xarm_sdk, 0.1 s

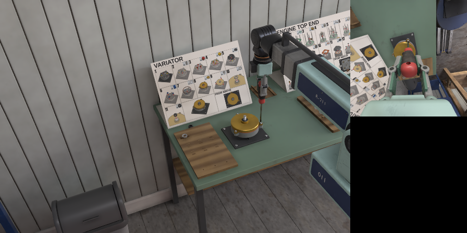R 63 -565 226, 0 0 -100, 21 98 0, 31. Base. Camera 714 546 1120, -20 -76 -62, -94 33 -11
arm.set_servo_cartesian([63.1, -565.2, 225.8, 179.9, 0.1, 167.7])
arm.set_gripper_position(277)
base.move(0.0, 0.0, 0.0)

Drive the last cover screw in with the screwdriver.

arm.set_servo_cartesian([61.0, -564.5, 224.8, 179.9, 0.1, 203.2])
arm.set_gripper_position(200)
base.move(-0.1, 0.0, 0.0)
